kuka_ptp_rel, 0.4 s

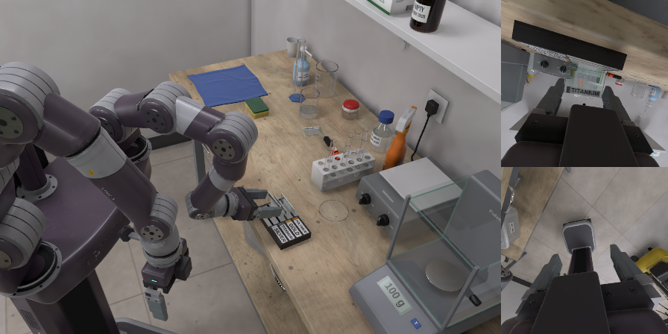R joints -15 4 25 123 0 28 15, 330 -118 217, 0 0 -100, 0 -100 0, 94. L joints -6 67 22 121 44 -89 -153, 414 310 74, 68 63 -38, -70 71 -9, 74. Torso joints 859. Base. Camera 636 -547 1004, -23 71 -67, 95 31 0

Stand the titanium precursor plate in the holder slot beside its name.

L: PTP_REL {A1 -0.03, A2 1.50, A3 0.11, A4 -1.49, A5 0.03, A6 -0.07, A7 0.10}
L: GRIP(63.8)
